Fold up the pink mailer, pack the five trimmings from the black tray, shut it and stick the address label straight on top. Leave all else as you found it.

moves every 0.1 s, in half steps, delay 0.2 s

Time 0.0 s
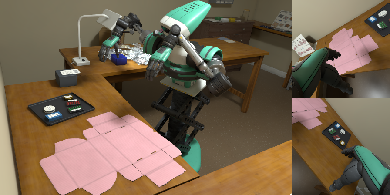C527 R459623619500600500435500424096t515488623i521606624m504606625r487607622l472604602e484584722 L523610534500600500565500576096t515512623i521394624m504394625r487393622l472396602e600614524

hold
R502492502e494504500 L502490502
R502474502e484504503 L502474502e502478506
R502456502498500502500e478498501 L502456504498500502500e501466512
R502448504e474492497 L502446504e497462514
R502450502e474488495 L502450502e495464516
R500460498e478484493 L500460498e499466516
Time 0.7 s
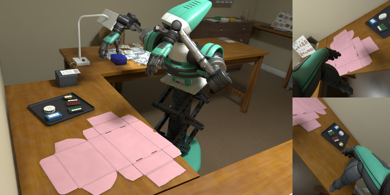C527 R460615619499600499435499424096t515488623i521606624m504606625r487607622l472604602e480584722 L523601534499600499565501576096t515512623i521394624m504394625r487393622l472396602e600607526

R498470496e480486493 L498472496e503470514
R498484496502500498500e482494493 L498486496502500498500e507480512
R498498498e488504493 L498500498
Re494508496
hold
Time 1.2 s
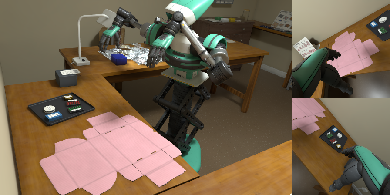C527 R459608619500600500435500424096t515488623i521606624m504606625r487607622l472604602e475581720 L523594534500600500565500576096t515512623i521394624m504394625r487393622l472396602e600601530

hold
hold
L500500498
L500510490500502500500
L499528472502506498500e508528502
L500550454504510498500e518548503
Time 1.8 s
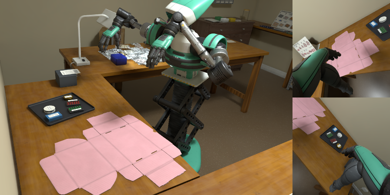C527 R459608619500600500435500424096t515488623i521606624m504606625r487607622l472604602e475582720 L523595533500600500565500576096t515512623i521394624m504394625r487393622l472396602e601602529

L505570438504514498500e528562505
L513586425502516496500e538568510
L520598419498514494500e543570514
L532602420496512492500e549566520
L539602426494512490500e549562522
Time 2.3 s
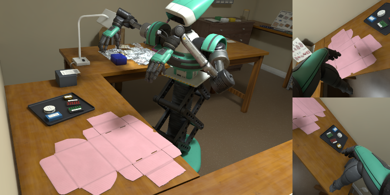C527 R459608619500600500435500424096t515488623i521606624m504606625r487607622l472604602e475582720 L525613518504600503574495568096t515512623i521394624m504394625r487393622l472396602e609618531

L539588438492510492500e543548520
L534570454494508492500e535536516
L525544471496506494500e523520511
L511518487
hold
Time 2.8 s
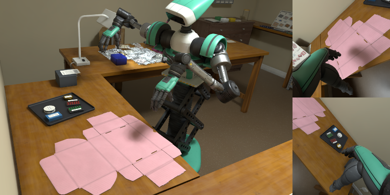C527 R459609619500600500435500424096t515488623i521606624m504606625r487607622l472604602e475582720 L534636502511599497579493561096t515512623i521394624m504394625r487393622l472396602e619629536

L500500500
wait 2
R498498500
R492500498
R480502495498500502500e488526493
R467504489496498502500e479544485
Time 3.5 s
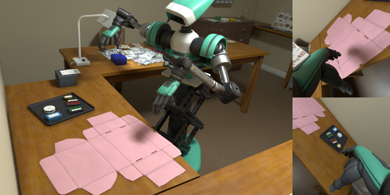C527 R459608619500600500435500424096t515488623i521606624m504606625r487607622l472604602e475582720 L535637501512599496580493560096t515512623i521394624m504394625r487393622l472396602e619629536

R457508484494498502500e475556481
R449518480494498502500e475564471
R443526473496496502500e472576461
R442534465e472580449
R452538458500496502500e475582439
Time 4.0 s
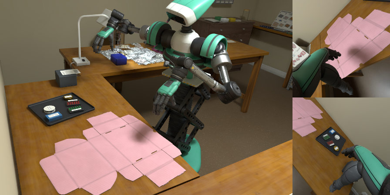C527 R447612614498600496436496423096t515488623i521606624m504606625r487607622l472604602e468598714 L535637501512599496579493560096t515512623i521394624m504394625r487393622l472396602e619629536

R462546452504494502500e479584429
R469552443506492502500e484580419
R479556435508490502500e490570412
R491554430510490504500e496562410
R505550432510488504500e502552412
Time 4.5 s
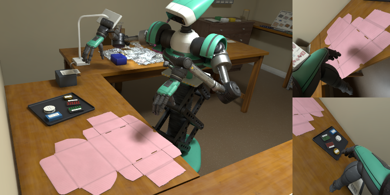C527 R437625601499600499441499419096t515488623i521606624m504606625r487607622l472604602e463619693 L535637501512599496580493560096t515512623i521394624m504394625r487393622l472396602e619629536

R513542435510488506500e508542420
R517534441510490506500e511532427
R520526451510490504500e509524440
R516518463506492504500e508516456
R511510477504494502500e507510474
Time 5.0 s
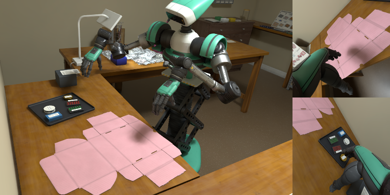C527 R440636585496599509450506414096t515488623i521606624m504606625r487607622l472604602e465630673 L535637501512599496579493560096t515512623i521394624m504394625r487393622l472396602e619629536

R506502490
hold
hold
R500500500
R500500500
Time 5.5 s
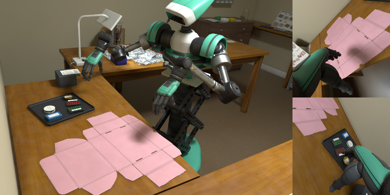C527 R441637581495599511452507412096t515488623i521606624m504606625r487607622l472604602e465631669 L535637501512599496580493560096t515512623i521394624m504394625r487393622l472396602e619629536

Lt507496501i500497499m500499500
Lt537473501i501491496m500491499r500496499
Lt558443487i503475486m500478495r498487495l497496497
Lt550418467i505470479m500461483r496472485l494491493
Lt510413453i505473478m500465479r496469480l490484486
Lt485439464i503484485r497479484l491484485
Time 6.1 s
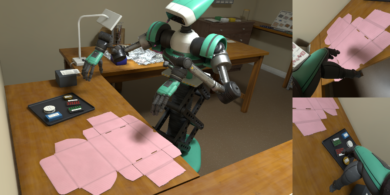C527 R441637581495599511452507412096t515488623i521606624m504606625r487607622l472604602e466631669 L535637501512599496579493560074t575460612i524373613m504369620r486378616l470393601e619629536

Lm500491491r498489489l494489489
Lr499496495l497495494
Lt492496499l498497496
Rt507504501i500503499m500501500 Li500499498l499497496
Rt537526501i501509496m500509499r500504499 Lt496498500l499498497
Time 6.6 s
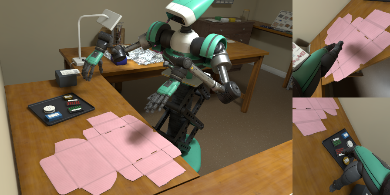C527 R441637581495599511452507413096t515488623i521606624m504606625r487607622l472604602e465631669 L535637501512599496580493560032t559398576i527357598m504346602r482355598l461379588e619629536

Rt558557487i503525486m500522495r499513495l497504497 Lt499499499l500498497
Rt550582467i505530479m500539483r496528485l494509493 Li500500499l500499499
Rt510588453i505528478m500535479r495531480l490516486 Li500500499l500498498
Rt485561464i503516485l491516485 Ll499498497
Rm501509491r498511489l494511489 Li500499499
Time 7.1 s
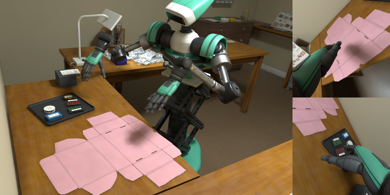C527 R441637581495599511452507413054t580571593i526635606m504644611r484634608l467611598e466631669 L535637501512599496580493560028t555396575i526360602m504346602r482355597l460377586e619629536

Rt487510495i500503496l497505494 Li500496495l500499498
Rt492504499l498503496 Ll500498498
Rr500501499l499503496 B501503498
Ri500500499l499502497 B502510494
Rt499501499l500502497 Li501497496l500499498 B504520489
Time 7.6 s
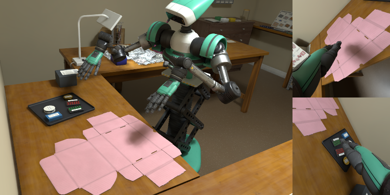C527 R441637582495599511452507413029t556603576i526641600m505654602r482645597l460622587e466631669 L535637501512599496580493560029t555396575i526360601m504346602r482355597l460377585e619629536

Ri500501499l500501499 L504502496500500500500 B507530484
Rt500501499i501504495l500502497 B509540479
Ll500499499 B511548474
Li500497496 B513554470
Ll499498498 B514560467
